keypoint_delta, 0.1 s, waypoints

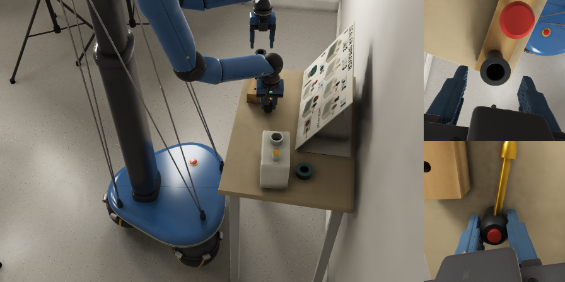R 164 1285 1287, 1 99 14, 100 0 -6, 30. L 148 1170 1500, 0 99 -14, -100 0 1, 62. Base. Camera 1326, -3 76 66, 100 4 0

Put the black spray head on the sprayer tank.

R497478499534500502476500500 L499500501500500498500501499 B500500500
